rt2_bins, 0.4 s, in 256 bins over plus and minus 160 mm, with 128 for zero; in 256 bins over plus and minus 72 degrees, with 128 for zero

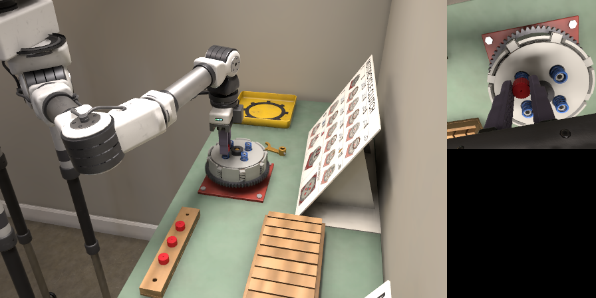R 649 84 114, 0 0 -100, -4 100 0, 20. Base. Camera 895 -813 685, -23 82 -53, 97 25 -3

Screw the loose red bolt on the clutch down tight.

0 128 128 128 129 128 37 254 128 128 128
